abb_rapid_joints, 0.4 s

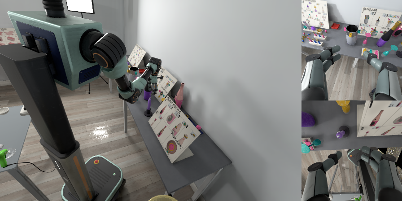R joints 24 -3 90 -3 -114 127, 530 -219 302, -1 0 -100, -60 -80 0, 47, tips 0 -33 145, 12 32 147, -12 32 147. L joints 16 41 82 72 -55 50, 653 407 398, 73 -37 -58, -45 -89 0, 56, tips 0 37 146, 12 -36 146, -12 -36 146. Torso joints 933. Base. Camera -310 -608 899, 73 33 -60, 48 -87 10
T_ROB_R: MoveAbsJ [23.7,-3.1,89.6,-3.0,-113.5,127.1], vmax, fine, tool0;
T_ROB_R: g_MoveTo 47.4;
T_ROB_R: Set_thumb [0.0,-32.8,145.4];
T_ROB_R: Set_index [11.5,31.7,146.6];
T_ROB_R: Set_middle [-11.5,31.7,146.6];
T_ROB_L: MoveAbsJ [16.2,41.1,82.4,72.2,-54.5,50.2], vmax, fine, tool0;
T_ROB_L: g_MoveTo 55.9;
T_ROB_L: Set_thumb [0.0,37.5,145.6];
T_ROB_L: Set_index [11.5,-35.5,146.4];
T_ROB_L: Set_middle [-11.5,-35.5,146.4];
Set_torso [933.4];
Set_base [0.0,0.0,0.0];

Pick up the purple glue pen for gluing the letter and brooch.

T_ROB_R: MoveAbsJ [24.1,-2.7,88.6,-2.5,-113.1,127.1], vmax, fine, tool0;
T_ROB_R: g_MoveTo 48.3;
T_ROB_R: Set_thumb [0.0,-33.5,145.7];
T_ROB_R: Set_index [11.5,32.1,146.7];
T_ROB_R: Set_middle [-11.5,32.1,146.7];
T_ROB_L: MoveAbsJ [16.9,40.4,81.9,71.4,-54.9,50.3], vmax, fine, tool0;
T_ROB_L: Set_thumb [0.0,37.7,145.6];
T_ROB_L: Set_index [11.5,-35.9,146.5];
T_ROB_L: Set_middle [-11.5,-35.9,146.5];
Set_base [52.2,42.2,-1.7];
